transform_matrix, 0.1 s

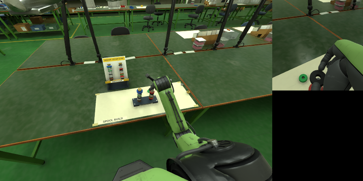R 555 -288 159, 37 23 -90, 53 -85 0, 17, tips 17 24 107, 17 68 108, 7 45 63, -10 43 57. Base. Head -18 48. Camera 126 -24 663, 64 -21 -74, -31 -95 0
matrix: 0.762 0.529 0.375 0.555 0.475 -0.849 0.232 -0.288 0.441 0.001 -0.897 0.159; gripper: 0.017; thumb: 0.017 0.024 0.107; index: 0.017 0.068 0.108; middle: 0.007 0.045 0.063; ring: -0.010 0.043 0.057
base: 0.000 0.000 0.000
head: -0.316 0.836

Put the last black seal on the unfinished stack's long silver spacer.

matrix: 0.758 0.535 0.374 0.554 0.481 -0.845 0.235 -0.288 0.441 0.002 -0.897 0.148; gripper: 0.002; thumb: 0.016 0.027 0.105; index: 0.018 0.062 0.106
head: -0.314 0.834
